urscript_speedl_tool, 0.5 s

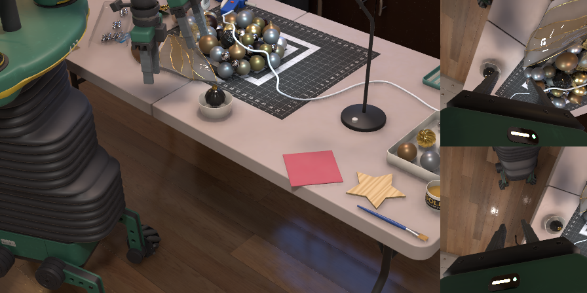R -204 921 1551, -1 100 0, 22 0 98, 40. L -99 976 1836, 26 95 -15, 39 3 92, 76. Base. Camera 1882, -2 60 80, 100 4 0

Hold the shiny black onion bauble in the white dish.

speedl(in_tool([-0.086, 0.134, 0.051, 0.00, 0.01, -0.13]), a=5) # right
rq_move(163) # right
speedl(in_tool([0.002, -0.051, 0.061, 0.06, -0.44, 0.13]), a=5) # left
rq_move(79) # left
set_base([0.000, 0.000, 0.000])
